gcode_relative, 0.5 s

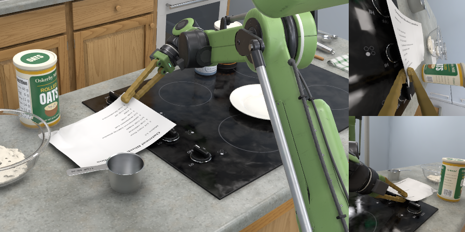R 873 -178 39, 0 85 -53, 1 53 85, 1. Camera -144 594 732, 63 -59 -50, -66 -75 5

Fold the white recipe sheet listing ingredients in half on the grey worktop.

G91 G1 X-0.2 Y4.3 Z13.5 A-2.0 B0.0 C0.0 S0.4
